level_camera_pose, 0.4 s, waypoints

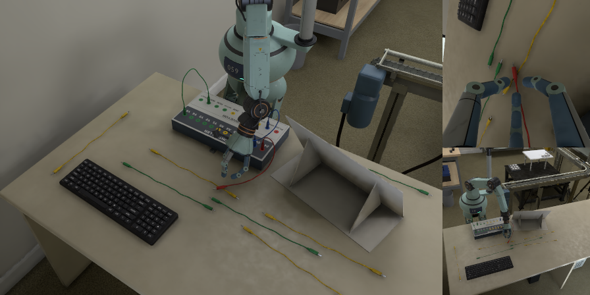R 18 1092 946, -37 82 -43, 53 57 63, 26, tips 0 -21 146, 18 11 146, -18 11 146. Base. Camera 1147, 0 71 70, 100 0 0
R504773486463582457553557563026t500500500i500500500m500500500 B500500500

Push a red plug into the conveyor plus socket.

R503775484457579455553562558026
